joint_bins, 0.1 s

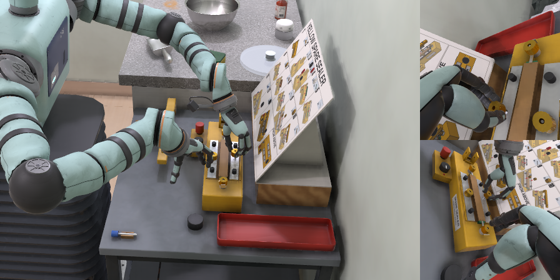R joints 55 80 -54 126 87 -56 33, 440 -204 951, 1 0 -100, 71 70 1, 81, tips 13 -11 103, 18 88 105, 4 90 105. L joints 73 27 -65 84 70 -68 51, 549 -47 896, 0 0 -100, -76 66 0, 13, tips 13 -26 104, 18 -51 105, 3 -53 105. Torso joints 251. Base. Camera 491 -1170 1769, -1 80 -60, 100 4 4

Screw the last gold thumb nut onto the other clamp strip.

128 128 128 128 128 128 128 255 128 128 128 128 128 128 128 128 128 127 128 128 128 127 129 128 0 128 128 128 128 128 128 128 128 128 128 128 128 128
